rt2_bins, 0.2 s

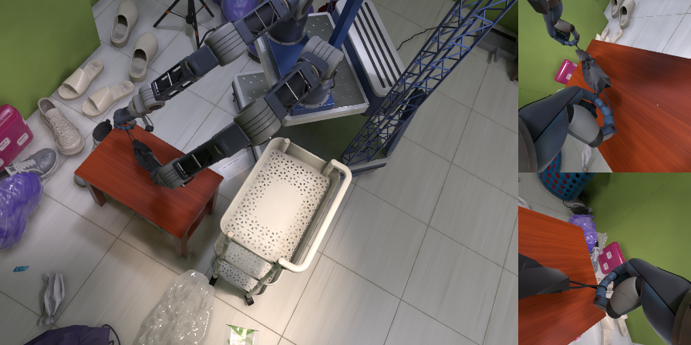R 829 54 431, 0 0 -100, 98 -20 0, 0, tips 15 32 91, 16 42 92, 5 38 53, -9 37 47. L 729 299 431, -14 20 -97, -54 81 24, 0, tips 15 -30 91, 17 -41 91, 6 -38 54, -8 -35 48. Camera 794 878 1842, -25 -35 -90, -95 28 16

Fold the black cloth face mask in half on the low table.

0 126 128 119 128 128 128 255 128 128 128 128 128 128 128 128 128 128 128 128 127 126 119 127 126 128 254 128 128 128 128 128 128 128 128 128 128 128 128
